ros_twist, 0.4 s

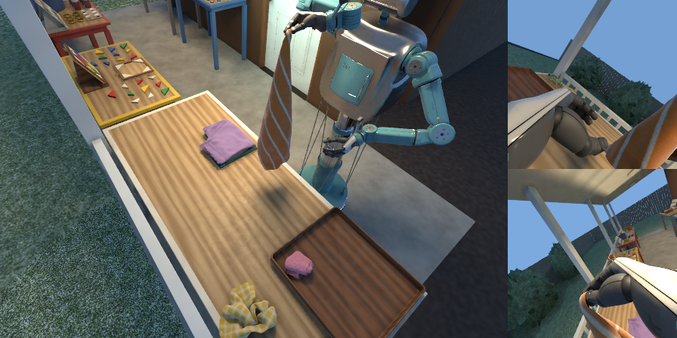R 559 -30 1576, 95 5 -30, 5 -100 0, 0, tips 15 48 124, 22 53 126, 5 44 122. L 422 173 1112, 65 -73 -20, -75 -67 0, 36, tips 15 -21 124, 21 -72 125, 4 -73 125. Base. Camera 1230 641 1970, -41 -49 -77, -80 60 4

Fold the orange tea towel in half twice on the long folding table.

right_twist: {linear: {x: 0.000, y: 0.000, z: 0.002}, angular: {x: 0.00, y: 0.00, z: 0.00}}
right_gripper: {position: 0.000}
right_thumb: {thumb_x: 0.000, thumb_y: 0.000, thumb_z: 0.000}
right_index: {index_x: 0.000, index_y: 0.000, index_z: 0.000}
right_middle: {middle_x: 0.000, middle_y: 0.000, middle_z: 0.000}
left_twist: {linear: {x: 0.000, y: 0.000, z: -0.029}, angular: {x: 0.00, y: 0.00, z: 0.00}}
left_gripper: {position: 0.037}
left_thumb: {thumb_x: 0.000, thumb_y: 0.000, thumb_z: 0.000}
left_index: {index_x: 0.000, index_y: 0.000, index_z: 0.000}
left_middle: {middle_x: 0.000, middle_y: 0.000, middle_z: 0.000}
cmd_vel: {linear: {x: 0.000, y: 0.000}, angular: {z: 0.000}}
